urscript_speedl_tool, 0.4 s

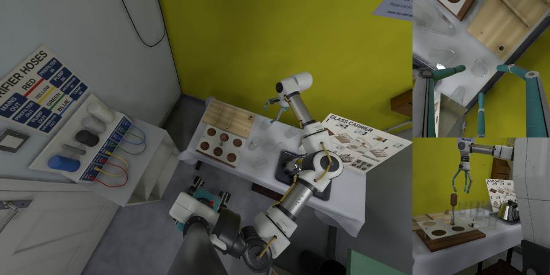R 419 816 469, 0 100 0, 26 0 97, 88, tips 0 -50 199, 43 25 199, -44 25 199. Base. Camera 994, 0 93 36, 100 0 0

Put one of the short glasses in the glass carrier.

speedl(in_tool([-0.002, -0.001, 0.074, 0.00, 0.00, 0.00]), a=5)
rq_move(127)
set_thumb([0.000, 0.000, 0.000])
set_index([0.000, 0.000, 0.000])
set_middle([0.000, 0.000, 0.000])
set_base([0.000, 0.000, 0.000])
